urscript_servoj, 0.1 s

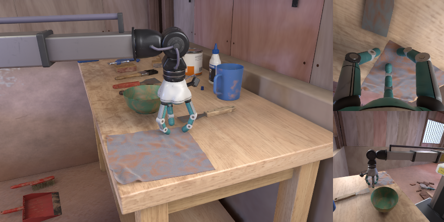R joints 15 187 185 4 -91 81, 836 -193 15, 1 6 -100, -10 -99 -6, 42, tips 0 -30 147, 26 15 146, -24 14 146. Torso joints 660. Camera 575 -876 378, 30 87 -39, 94 -34 -3
servoj([0.2600, 0.187, 0.185, 0.0621, -1.5802, 1.4083])
rq_move(179)
set_thumb([0.000, -0.030, 0.147])
set_index([0.026, 0.015, 0.146])
set_middle([-0.024, 0.014, 0.146])
set_torso([0.660])

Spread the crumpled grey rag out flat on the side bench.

servoj([0.2600, 0.187, 0.186, 0.0654, -1.5815, 1.4083])
rq_move(192)
set_thumb([0.000, -0.025, 0.147])
set_index([0.023, 0.013, 0.147])
set_middle([-0.021, 0.012, 0.147])
